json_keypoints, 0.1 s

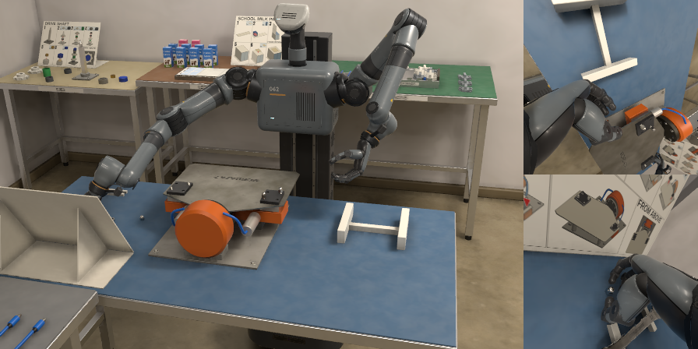R 707 -546 0, -2 -1 -100, 71 -70 -1, 14, tips 17 26 107, 26 67 109, 6 44 75, -13 40 66. L 416 209 171, 49 -86 -14, -15 -24 96, 34, tips 17 -22 124, 26 -72 125, 6 -72 124, -15 -72 121. Base. Camera 2228 515 990, -87 -27 -41, -28 96 -3
{"right": {"points": [709.2, -544.4, 119.7, 695.0, -534.0, -0.2, 718.8, -557.5, -0.4], "thumb": [17.1, 25.7, 107.5], "index": [25.8, 67.4, 108.9], "middle": [5.6, 44.0, 74.8], "ring": [-13.1, 40.1, 66.3]}, "left": {"points": [357.7, 312.8, 188.4, 412.0, 202.8, 197.2, 420.2, 215.9, 145.7], "thumb": [17.0, -21.7, 123.9], "index": [25.8, -71.8, 125.0], "middle": [5.6, -72.2, 124.3], "ring": [-14.8, -72.1, 121.2]}, "base": [0.0, 0.0, 0.000]}

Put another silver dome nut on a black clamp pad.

{"right": {"points": [710.0, -544.1, 117.9, 695.7, -533.6, -1.9, 719.6, -557.2, -2.1], "thumb": [17.0, 25.6, 107.5], "index": [25.9, 67.3, 109.0], "middle": [5.6, 43.3, 74.0], "ring": [-13.3, 40.1, 65.9]}, "left": {"points": [357.6, 312.9, 188.5, 411.9, 202.9, 197.4, 420.1, 216.0, 145.6], "thumb": [16.9, -22.5, 123.0], "index": [25.9, -71.7, 125.0], "middle": [5.6, -72.3, 124.3], "ring": [-14.9, -72.2, 121.2]}, "base": [-0.1, 0.0, 0.000]}
